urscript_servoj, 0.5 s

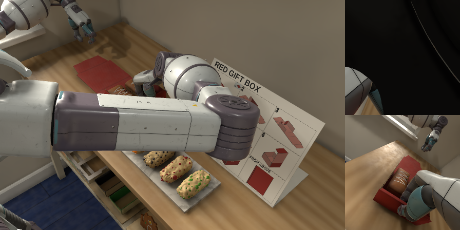R joints 80 43 -97 101 92 -41 -31, 594 -43 63, 1 0 -100, 15 99 0, 3, tips 20 46 153, 26 69 155, 6 70 154. L joints 45 41 -19 70 94 -97 -82, 677 383 117, 0 -21 -98, 0 98 -21, 30, tips 24 -23 135, 24 -93 136, 8 -54 93. Torso joints 565. Base. Camera -119 -759 938, 56 46 -68, 64 -77 0
servoj([1.4026, 0.7568, -1.6883, 1.7686, 1.6046, -0.7079, -0.5388]) # right
rq_move(248) # right
set_thumb([0.020, 0.046, 0.153]) # right
set_index([0.026, 0.069, 0.155]) # right
set_middle([0.006, 0.070, 0.154]) # right
servoj([0.7913, 0.7165, -0.3280, 1.2167, 1.6380, -1.6872, -1.4375]) # left
rq_move(191) # left
set_thumb([0.024, -0.023, 0.135]) # left
set_index([0.024, -0.093, 0.136]) # left
set_middle([0.008, -0.054, 0.093]) # left
set_torso([0.565])
set_base([0.000, 0.000, 0.0000])

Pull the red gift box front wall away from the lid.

servoj([1.4007, 0.7712, -1.6845, 1.7717, 1.6173, -0.7193, -0.5561]) # right
rq_move(255) # right
set_thumb([0.025, 0.078, 0.140]) # right
set_index([0.029, 0.046, 0.145]) # right
set_middle([0.007, 0.060, 0.150]) # right
rq_move(189) # left
set_thumb([0.025, -0.023, 0.135]) # left
set_index([0.024, -0.093, 0.137]) # left
set_base([0.000, 0.000, 0.0001])
